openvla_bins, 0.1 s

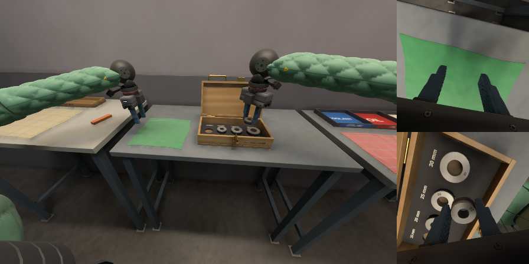R 217 -55 556, 0 83 56, 51 48 -71, 37. L -283 -68 644, 8 82 56, 11 -57 82, 51. Head 16 34. Camera 380, 0 -82 -57

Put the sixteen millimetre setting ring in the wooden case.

117 127 129 127 137 134 59 128 128 128 128 128 128 118 128 128
